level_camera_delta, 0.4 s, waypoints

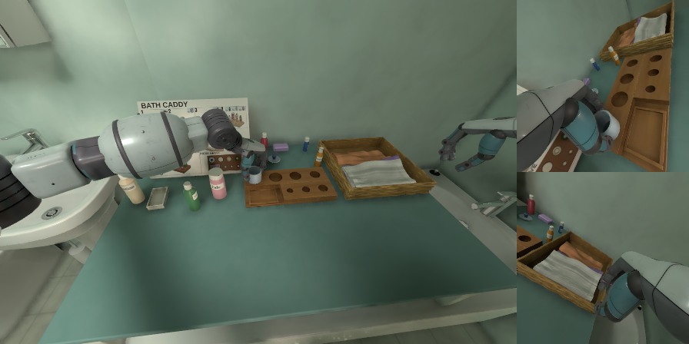R 589 339 438, -1 100 5, -10 -5 99, 26, tips 22 35 153, 30 81 154, 6 82 155. L -17 465 527, 0 100 0, -64 0 -77, 48, tips 21 -22 153, 30 -92 155, 5 -89 155. Base. Head -6 41. Camera 527, 0 66 75, 100 0 0

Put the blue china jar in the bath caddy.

R500500500500500500501t500499500 L500503500500500500502t500501500i500499500m500499500 B500500500
